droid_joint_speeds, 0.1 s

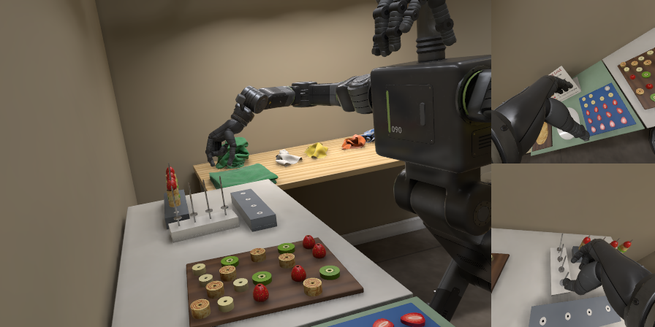R joints 72 89 -66 121 -118 61 -101, 447 -392 208, 23 30 -92, 84 -54 3, 24, tips 15 19 124, 15 73 125, 6 43 75, -10 40 67, -22 39 60. L joints 118 62 -56 104 91 -115 40, 360 326 484, 0 0 -100, -100 1 0, 96, tips 15 12 123, 21 -106 124, 4 -106 125, -13 -107 122, -28 -104 102. Torso joints 335. Base. Camera 785 761 480, -33 -91 -23, -92 37 -13

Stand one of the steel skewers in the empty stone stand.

[-0.09, 0.08, -0.07, -0.09, -0.02, -0.19, 0.10, 0.84, 0.000, 0.052, -0.010, 0.000, -0.067, -0.010, 0.000, -0.001, -0.020, 0.000, 0.000, -0.010, 0.000, 0.000, -0.010, 0.00, 0.00, 0.00, 0.00, 0.00, 0.00, 0.00, 0.00, 0.000, 0.000, 0.000, 0.000, 0.000, 0.000, 0.000, 0.000, 0.000, 0.000, 0.000, 0.000, 0.000, 0.000, 0.000, 0.000, 0.000, 0.000, 0.00]
